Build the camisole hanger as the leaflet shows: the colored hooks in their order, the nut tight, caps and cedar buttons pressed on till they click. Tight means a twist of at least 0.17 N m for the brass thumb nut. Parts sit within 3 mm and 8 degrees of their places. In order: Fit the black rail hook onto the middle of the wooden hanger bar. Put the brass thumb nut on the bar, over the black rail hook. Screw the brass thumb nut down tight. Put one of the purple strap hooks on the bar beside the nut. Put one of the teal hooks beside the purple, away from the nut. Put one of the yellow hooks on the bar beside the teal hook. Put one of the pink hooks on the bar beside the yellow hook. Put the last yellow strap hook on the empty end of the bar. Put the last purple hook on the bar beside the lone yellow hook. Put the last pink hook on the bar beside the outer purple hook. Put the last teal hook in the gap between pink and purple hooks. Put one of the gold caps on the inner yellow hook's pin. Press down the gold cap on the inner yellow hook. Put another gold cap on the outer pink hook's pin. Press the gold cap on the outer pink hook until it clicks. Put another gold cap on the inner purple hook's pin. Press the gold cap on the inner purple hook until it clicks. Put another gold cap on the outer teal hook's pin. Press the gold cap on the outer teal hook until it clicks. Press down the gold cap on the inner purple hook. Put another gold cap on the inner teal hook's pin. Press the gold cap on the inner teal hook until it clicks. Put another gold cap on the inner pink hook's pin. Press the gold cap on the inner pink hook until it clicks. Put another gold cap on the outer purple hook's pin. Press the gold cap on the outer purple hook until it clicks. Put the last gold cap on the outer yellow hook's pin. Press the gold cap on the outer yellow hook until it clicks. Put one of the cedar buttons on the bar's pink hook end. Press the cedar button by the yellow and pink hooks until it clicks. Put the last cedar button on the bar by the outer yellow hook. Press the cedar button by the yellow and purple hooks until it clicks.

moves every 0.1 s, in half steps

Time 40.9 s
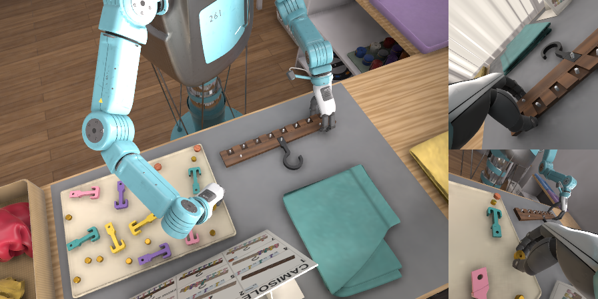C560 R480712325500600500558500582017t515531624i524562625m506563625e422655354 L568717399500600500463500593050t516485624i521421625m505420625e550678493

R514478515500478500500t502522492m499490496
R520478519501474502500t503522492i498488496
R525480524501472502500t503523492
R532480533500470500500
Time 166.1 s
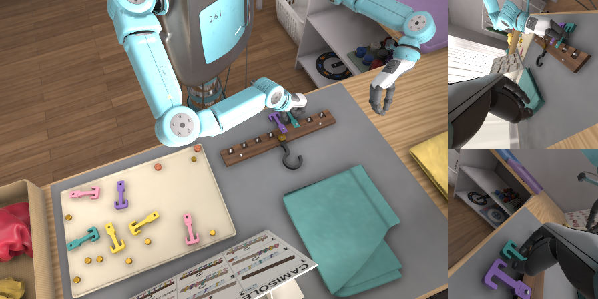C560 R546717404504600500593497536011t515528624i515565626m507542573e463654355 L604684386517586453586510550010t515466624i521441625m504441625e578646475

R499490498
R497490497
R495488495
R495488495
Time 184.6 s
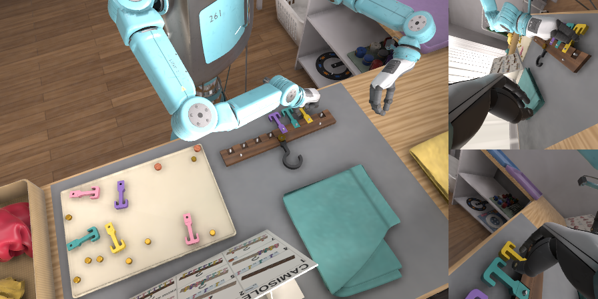C560 R557715408506600505591492540012t515528624i515566625m506543574e474651358 L604684386517586453586510550010t515466624i521441625m504441625e578646475

R497490497
R497490497
R495490495
R494490493500502500500
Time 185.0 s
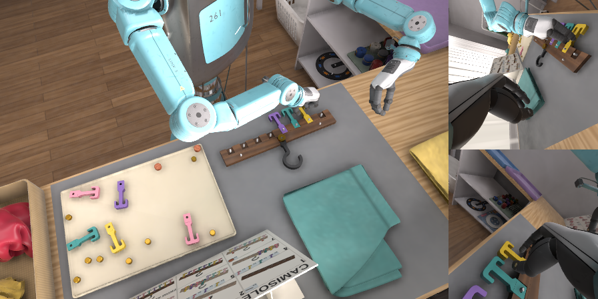C560 R556713408506600504591492540012t515528624i515566625m506543574e473649356 L604684386517586453586510550010t515466624i521441625m504441625e578645475

R493488491500504500500
R491488490500506500500
R489490489500510500500
R486490487500514500500
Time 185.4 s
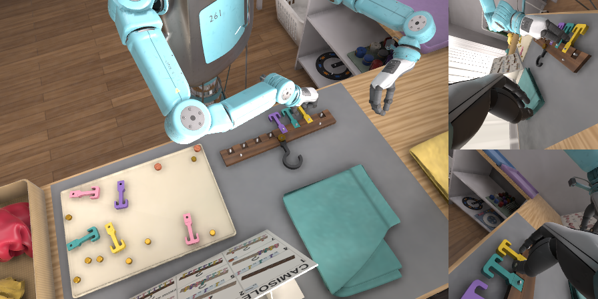C560 R554711405507600504594492534012t515528624i515566625m506543574e470649355 L604684386517586453586510550010t515466624i521441625m504441625e578645475

R487488485498518501500
R484488482499524502500
R480490481501528502500
R480488479500532500500
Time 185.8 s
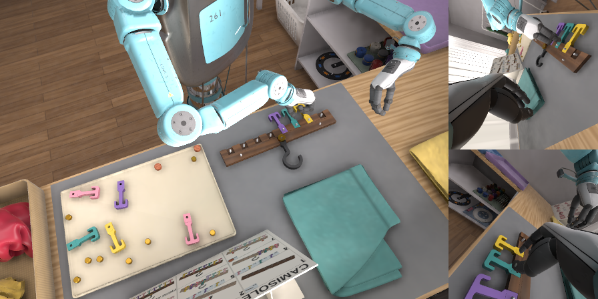C560 R551709402506600503598493520012t515528624i515566625m506543574e465652354 L604684386517586453586510550010t515466624i521441625m504441625e578645475

R478488475500536500500
R476488474498538501500
R471488471498538501500e476510496
R468488467501538502500
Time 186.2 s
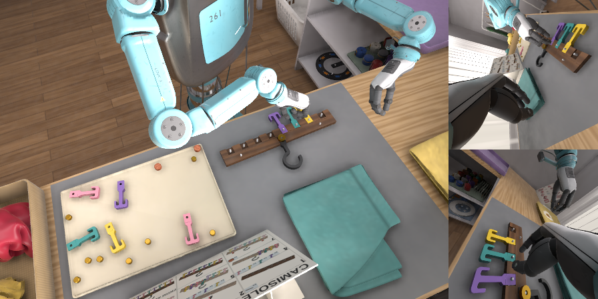C560 R545705395507600500599493489012t515528624i515566625m506543574e459655354 L604684386517586453586510550010t515466624i521441625m504441625e578646475

R467490464501538502500
R467490464498538501500
R464490462498538501500
R463490458501538502500
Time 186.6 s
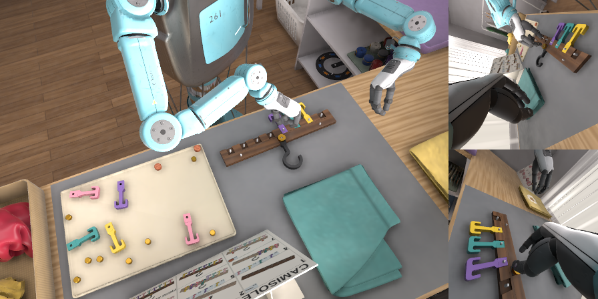C560 R537703387506600499592494461012t515528624i515566625m506543574e453657353 L604684386517586453586510550010t515466624i521441625m504441625e578646475

R458492456501538502500
R458492454501538502500e471496494
R455492452499538502500
R455492450499538502500
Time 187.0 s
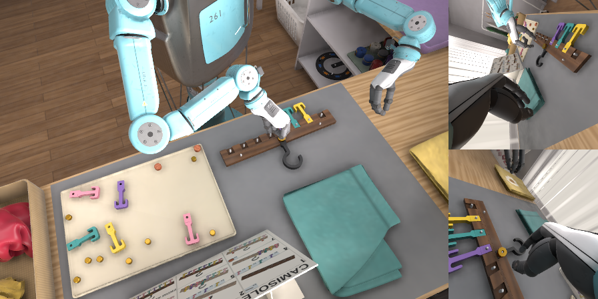C560 R528701377505600498577495437012t515528624i515566625m506543574e446656352 L604684386517586453586510550010t515466624i521441625m504441625e578646475

R455496450501538502500
R454494448500538500500
R452494449498538501500e469488492
R452496447501538502500
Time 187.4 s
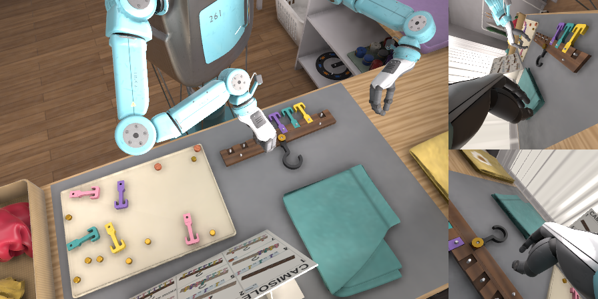C560 R517700366504600497557495418012t515528624i515566625m506543574e439655351 L604684386517586453586510550010t515466624i521441625m504441625e578646475

R452496447501538502500
R461498459501528502500
R482498480498514501500
hold
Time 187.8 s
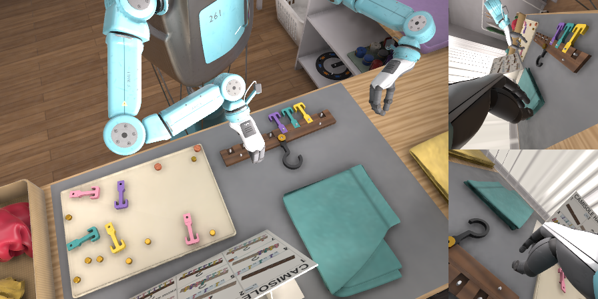C560 R511700359503600496542496409012t515528624i515566625m506543574e433653350 L604684386517586453586510550010t515466624i521441625m504441625e578645475

hold
hold
R479500477501516502500
R460498455502532501500
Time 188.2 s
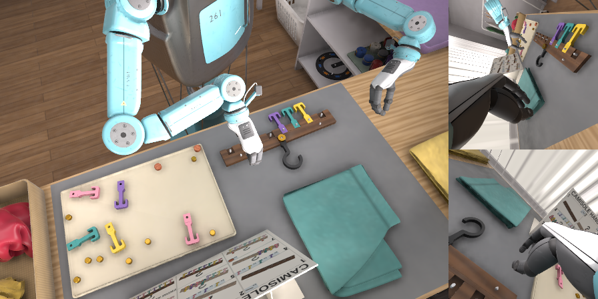C560 R508699356502600496535496406012t515528624i515566625m506543574e433653350 L605684386517586453586510550010t515466624i521441625m504441625e578645475

R451498445502538499500
R451498445500538500500e471480492
R452500447500538500500
R454500446500538500500
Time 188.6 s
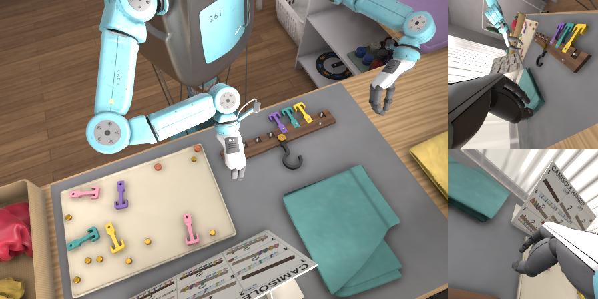C560 R498699345501600497507497400012t515528624i515566625m506543574e426649349 L604684386517586453586510550010t515466624i521441625m504441625e578646475

R454502448501538502500
R455502450501538502500
R455502452500538500500
R458502454500538500500
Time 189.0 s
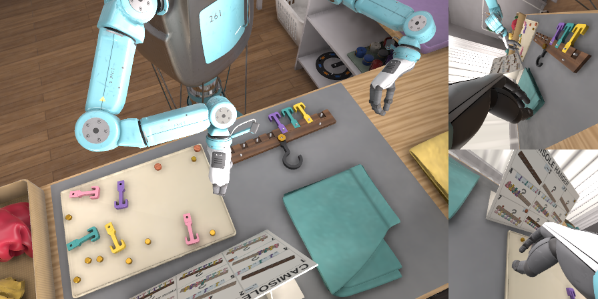C560 R488700334500600497479498402012t515528624i515566625m506543574e421647349 L604684386517586453586510550010t515466624i521441625m504441625e578646475

R461504457501538502500
R463504458500538500500e495490495
R464504460500538500500
R464504462500538500500
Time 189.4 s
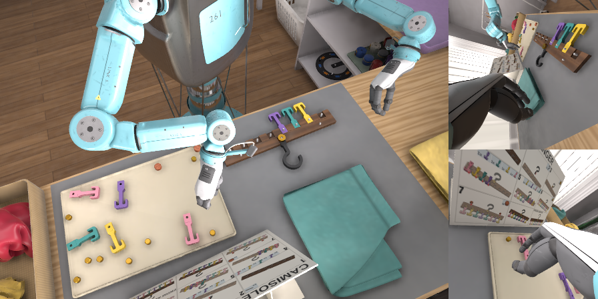C560 R480701325499600498452498412012t515528624i515566625m506543574e420645348 L604684386517586453586510550010t515466624i521441625m504441625e578646475

R467506465500538500500
R470506467500538500500
R473508470502538499500
R475508472502538499500
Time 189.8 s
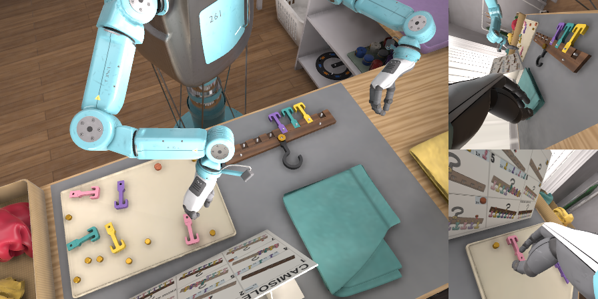C560 R473702319500600499429499429012t515528624i515566625m506543574e420646348 L604684386517586453586510550010t515466624i521441625m504441625e578646475

R477508475500538500500
R480508479500536500500
R482508480500536500500
R484506482500534500500e516502498
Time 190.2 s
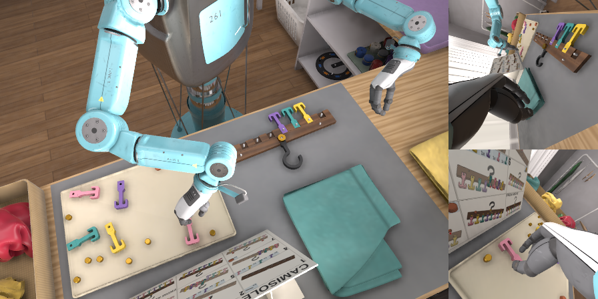C560 R469704314500600500413500451012t515528624i515566625m506543574e422648349 L604684386517586453586510550010t515466624i521441625m504441625e578646475

R487508485500530500500
R488508487500528500500e513496494
R489510489500522500500
R490508488500518500500
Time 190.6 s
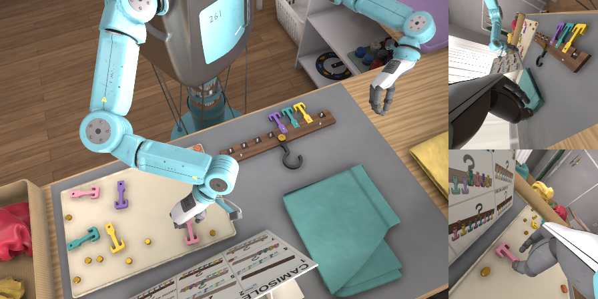C560 R466706311500600500405500468012t515528624i515566625m506543574e425647348 L604684385517586453586510550010t515466624i521441625m504441625e578646475

R493508491500512500500
R494506493500508500500
R496506495
R497506497500502500500
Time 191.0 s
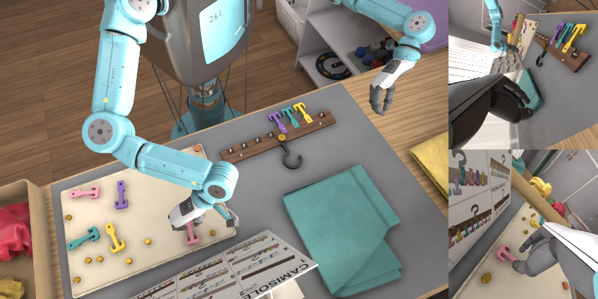C560 R465707310500600500404500473012t515528624i515566625m506543574e426648348 L604684386517586453586510550010t515466624i521441625m504441625e578646475

R497506497
R497506497
R498506499
R498506501
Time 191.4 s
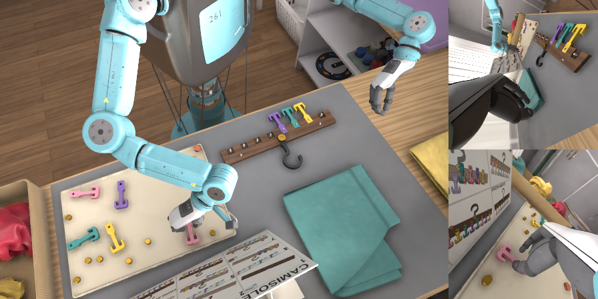C560 R465708310500600500404500474012t515528624i515566625m506543574e426648348 L604684386517586453586510550010t515466624i521441625m504441625e578646475

hold
hold
hold
R502504499
R500508500
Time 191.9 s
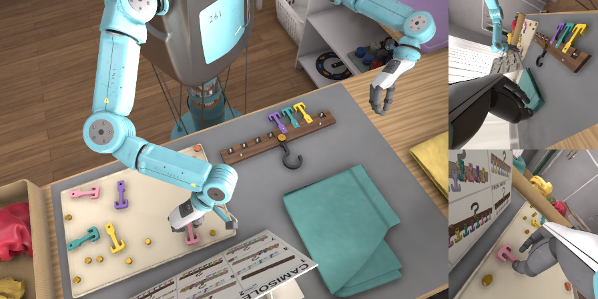C560 R465709310500600500404500473012t515528624i515566625m506543574e426649348 L604684386517586453586510550010t515466624i521441625m504441625e578646475

R500512500
R500514500
R500516500
R500518500
